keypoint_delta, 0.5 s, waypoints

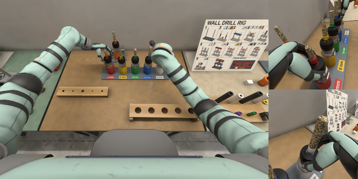R 172 471 466, -17 88 44, 94 0 34, 38, tips 11 11 104, 20 62 106, 5 62 105. L -158 471 471, 35 88 -32, -67 0 -74, 38, tips 15 -12 104, 20 -62 105, 6 -63 104. Base. Head 0 56. Camera 1396, 0 87 49, 100 0 0

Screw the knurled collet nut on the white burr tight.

R498499500516501505489501494t504514499i499492499m500493498 L500500500509500510490500488t495487498i499505499m500505499 B500500500
